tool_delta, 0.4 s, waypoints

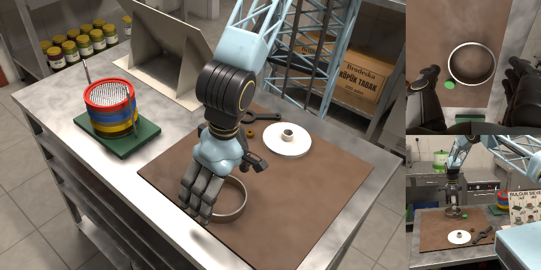R 37 644 499, 0 100 0, -68 0 -73, 149, tips 0 -88 176, 30 85 178, 0 85 178, -30 85 178. Base. Camera 718, 0 69 72, 100 1 0

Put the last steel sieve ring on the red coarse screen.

R500499534500500500499t500500500i500500500m500501500r500500500
